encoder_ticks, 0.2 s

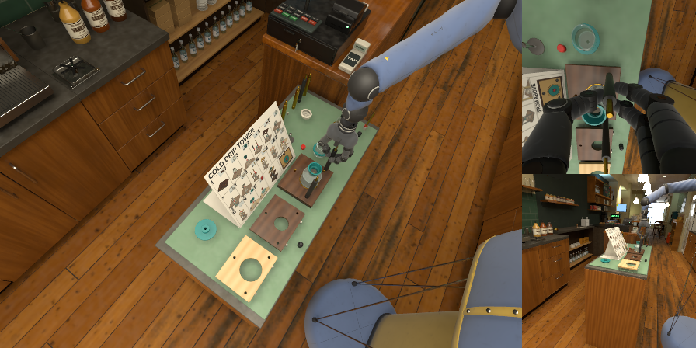R joints 97 50 -120 116 -68 -6 -26, 627 -317 1022, -4 -2 -100, -100 0 4, 6, tips 0 -17 176, 15 17 178, -15 7 176. Torso joints 930. Base. Camera 593 352 1910, 21 -43 -88, -82 -56 8
3151,2620,679,3370,1279,1984,1749,6,0,-17,176,15,17,178,-15,7,176,930,0,0,2048

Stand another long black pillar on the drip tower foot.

3145,2618,678,3366,1282,1979,1747,0,0,-14,175,15,11,175,-15,7,176,930,0,0,2048
